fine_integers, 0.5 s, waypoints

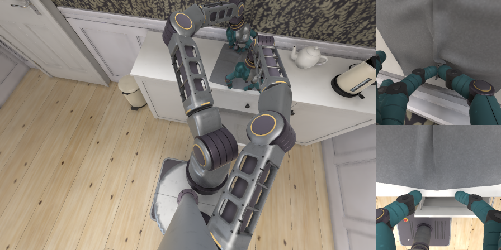R 171 727 897, 0 9 -100, 100 1 0, 74, tips 0 -52 232, 37 164 207, 0 50 234, -37 164 207. L 165 1069 899, 38 24 -90, -93 9 -37, 0, tips 0 14 232, 37 -124 232, 0 -13 235, -37 -124 232. Camera -40 66 1740, -7 36 -93, 98 19 0
17122,72706,89720,-21692,-21798,-900,7434,0,-5247,23206,3685,16407,20686,0,5017,23419,-3685,16392,20697,16519,106879,89870,-18602,19391,-1306,0,0,1355,23245,3685,-12434,23226,0,-1340,23476,-3685,-12420,23224

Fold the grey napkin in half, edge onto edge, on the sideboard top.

16935,75197,90023,-21179,-21322,-2051,7509,0,-5286,23208,3685,16366,20693,0,5027,23408,-3685,16441,20678,16531,106883,89865,-18596,19396,-1315,0,0,-988,22163,3685,-12397,23242,0,2055,21783,-3685,-12397,23235
